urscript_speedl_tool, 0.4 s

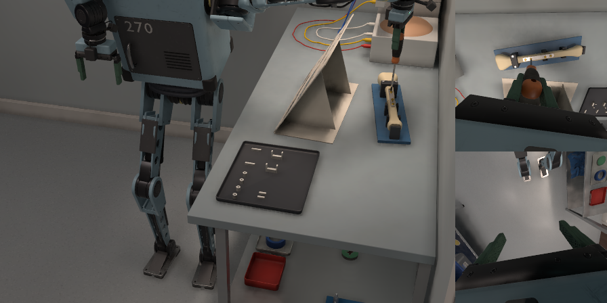R -408 857 1710, 0 100 0, 96 0 -29, 110. L 517 818 1830, 0 100 1, -50 1 -87, 31. Base. Camera 1060, -1 55 83, 100 2 0

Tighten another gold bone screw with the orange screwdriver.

speedl(in_tool([0.000, 0.000, 0.000, 0.00, 0.00, 0.00]), a=5) # right
rq_move(0) # right
speedl(in_tool([0.002, 0.004, 0.001, 0.00, -0.02, -2.13]), a=5) # left
rq_move(205) # left
set_base([0.000, 0.000, 0.000])
